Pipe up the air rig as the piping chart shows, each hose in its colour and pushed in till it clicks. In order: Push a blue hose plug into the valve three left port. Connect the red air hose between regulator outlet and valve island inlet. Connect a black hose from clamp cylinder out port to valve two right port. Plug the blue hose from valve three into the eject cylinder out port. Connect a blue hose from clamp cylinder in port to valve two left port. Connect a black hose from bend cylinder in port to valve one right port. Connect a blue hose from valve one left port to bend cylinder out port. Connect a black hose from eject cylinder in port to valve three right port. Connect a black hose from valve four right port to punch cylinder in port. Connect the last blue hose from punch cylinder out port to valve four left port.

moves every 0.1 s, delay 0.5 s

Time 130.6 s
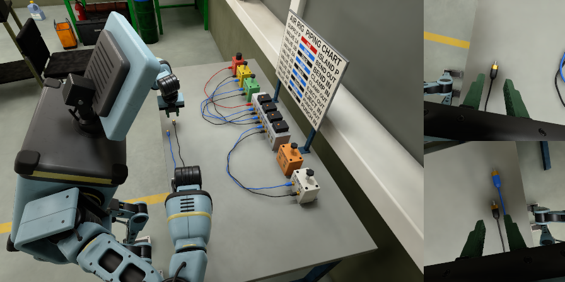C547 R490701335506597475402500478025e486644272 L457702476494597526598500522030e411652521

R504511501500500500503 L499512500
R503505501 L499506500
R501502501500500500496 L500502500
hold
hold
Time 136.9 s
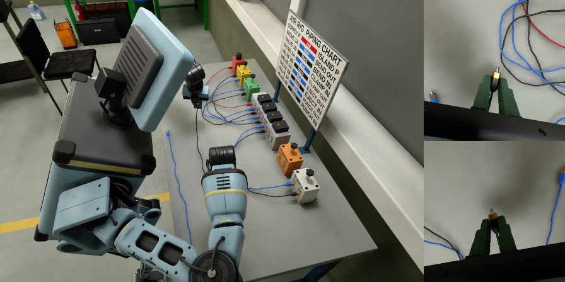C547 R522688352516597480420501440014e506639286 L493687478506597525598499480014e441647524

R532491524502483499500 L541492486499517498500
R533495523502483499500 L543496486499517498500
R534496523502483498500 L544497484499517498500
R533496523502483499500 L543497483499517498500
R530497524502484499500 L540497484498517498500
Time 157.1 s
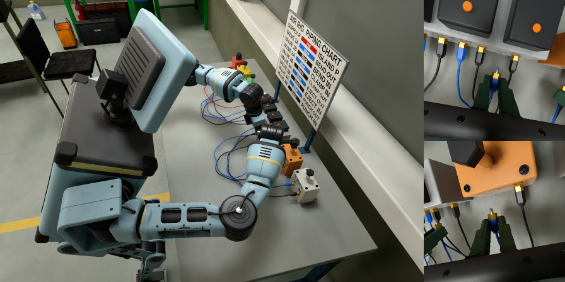C547 R564704414519592535520531407014e519657326 L557703444527596499522493403014e479652490

hold
hold
hold
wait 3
R501500500
R502500500 L501500500
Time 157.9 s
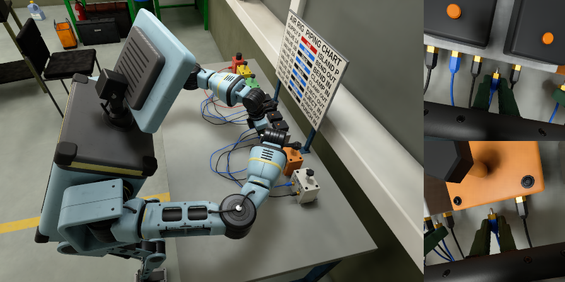C547 R566706415519592535520531407014e519658328 L559705445527596499521493403014e480654488

R502500500 L502501500
R502500499 L503502501
R503500499 L504501501
R504500500 L504500500
R504500500 L504500500
R504500500 L505501501
R504501501 L505501501
R505500501 L505500500500500500500
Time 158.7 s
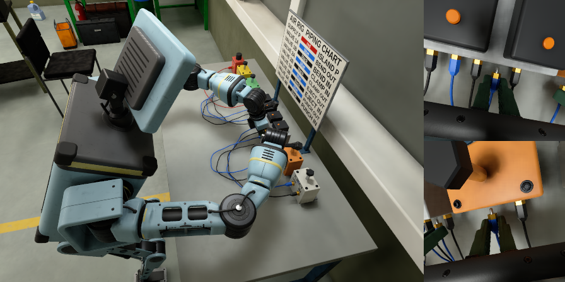C547 R567706414519592535520531407014e519658328 L560706445527596499521493403014e480654488

R506500500 L506500501
R507500500 L507500501
R508500501 L508500501
R509500501 L509500501
R510500501 L510500501
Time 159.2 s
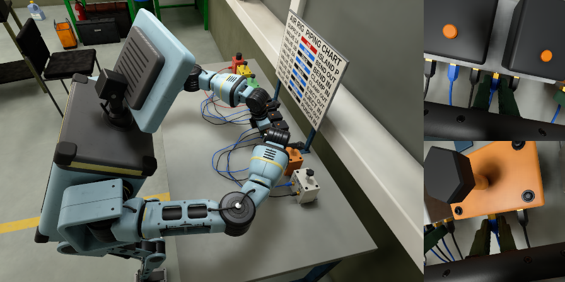C547 R569706415518592535520531407014e519658330 L562706446526596499522493403014e481654486

R510500501 L509500501
R508500501
R509500502 L509500500
hold
R509500502501500498500
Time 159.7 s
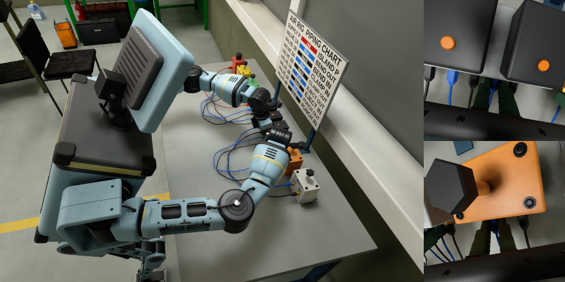C547 R570706415518592534520531407014e519658332 L564706446525597499522493403014e482655483

hold
hold
R506501501 L506500500
R504501501 L503500499
R501501500 L500500499
R499501499 L498500498e498496505
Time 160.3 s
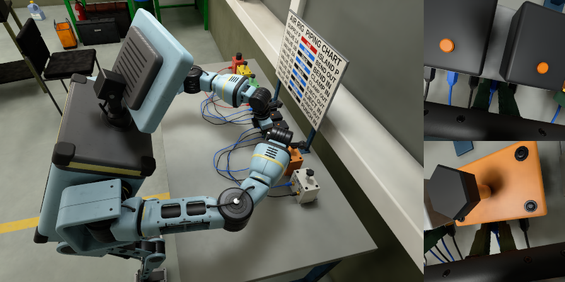C547 R570706415517593534521530407014e519658333 L564706446525597499522493403014e483655483

L497500498
R499501499
hold
hold
R498501499500500500514 L497500498500500501514
R498501499500500500507 L497500498500500501507
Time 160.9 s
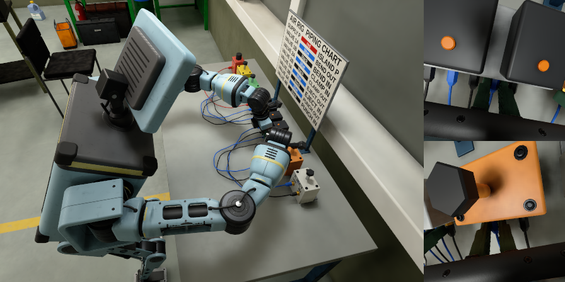C547 R570706415519592535521531407014e519659330 L564706446527596499522493403014e482654485

L499499500
hold
hold
hold
R500499500
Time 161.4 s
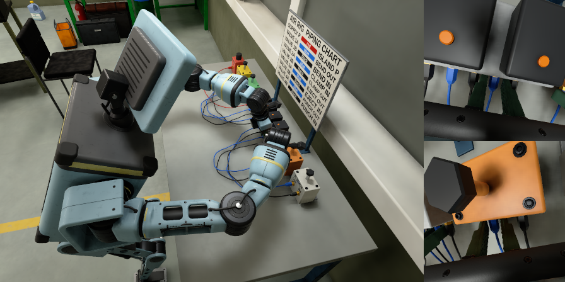C547 R570706415519592535521531407021e519659330 L563706445527596499522493403021e482654485

hold
hold
R500495498 L499493500
R499489496 L497486499
R496483493 L492479500
R493480490 L487476503
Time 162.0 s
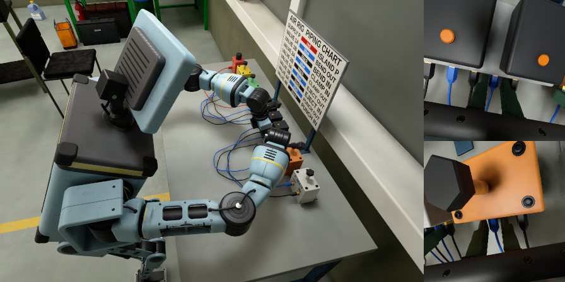C547 R570706415519592535521531407021e519659330 L563706445527596499522493403021e482654485

R489479487497500500500 L480476511501500501500
R484480485494500500510 L474481518501500501510
R480483484492500499500 L471485523501500501500
R479485482491500498512e498481488 L471488524502500501513e478491528
R479488480492500498500 L471490524502500500500e477492527
